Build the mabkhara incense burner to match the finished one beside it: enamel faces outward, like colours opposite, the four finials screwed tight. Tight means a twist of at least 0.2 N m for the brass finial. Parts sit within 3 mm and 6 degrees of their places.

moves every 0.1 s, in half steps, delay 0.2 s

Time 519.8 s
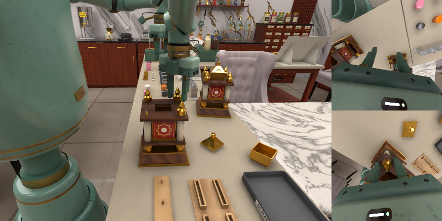C526 R510555382500600501588500453039e500472316 L497536442500600499552501585054e441482488

R498498499500478500500
hold
hold
hold
hold
R499500497
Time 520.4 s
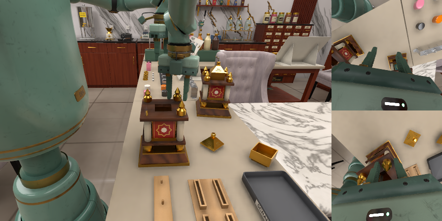C526 R510555382500600501596500473039e500471316 L497536442500600499552501585054e441482488

hold
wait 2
R500498500500500500497
R500498500500500500497
R500500500500500500497
hold
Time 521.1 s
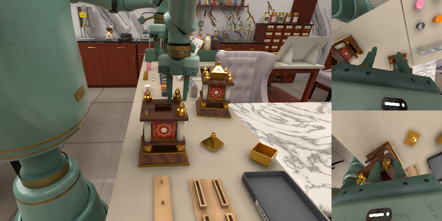C526 R510555382500600501596500472036e500471316 L497536442500600499552501585054e441482488

R497500501500500500497
hold
R498498499500500500497
hold
R500500500500500500497
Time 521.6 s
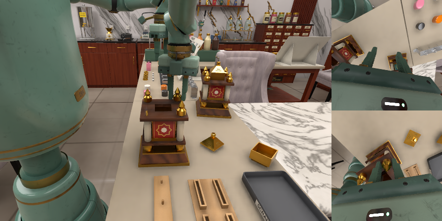C526 R510555382500600501596500472027e500471316 L497536442500600499552501585054e441482488

R500500500
R500500500500500500497
hold
R500500500500500500497
R500500500500500500497
R500500500500500500497
R500500500500500500497
R500500500500500500497
R500500500500500500497
R498498499500500500497
R498498499500500500497
R500500500500500500497
R500498500500500500497
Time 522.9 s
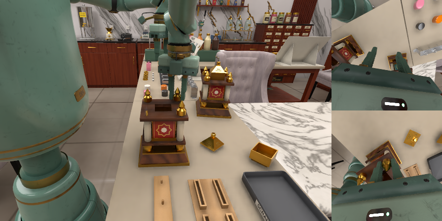C526 R510555382500600500596500472025e500471316 L497536442500600499552501585054e441482488

hold
R500500500500500500497
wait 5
R498498499500518500500
R498500499500550500500
R498500499500570500500
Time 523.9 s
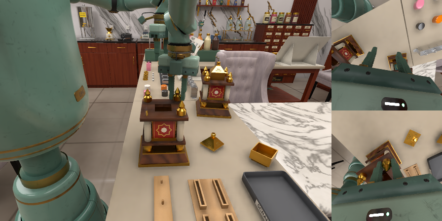C526 R510555382500600500596500470025e500471316 L497536442500600499552501585054e441482488

R498500499500576500500
R498498499500578500500
R498498499500578500500
R498498499500578500500
R500498500500578500500
